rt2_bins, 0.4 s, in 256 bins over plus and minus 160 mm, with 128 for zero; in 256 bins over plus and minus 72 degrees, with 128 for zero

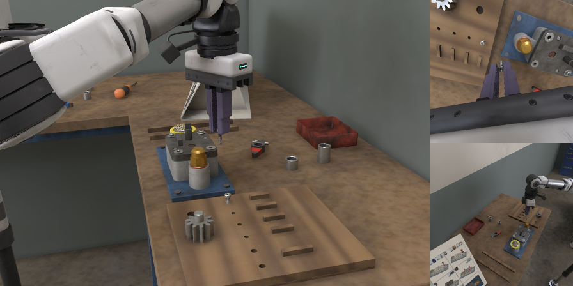R 571 -124 138, 0 0 -100, -49 87 0, 10. Base. Camera 400 -822 383, 21 91 -36, 97 -24 -3

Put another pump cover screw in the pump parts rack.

0 127 81 118 128 128 102 255 128 128 128
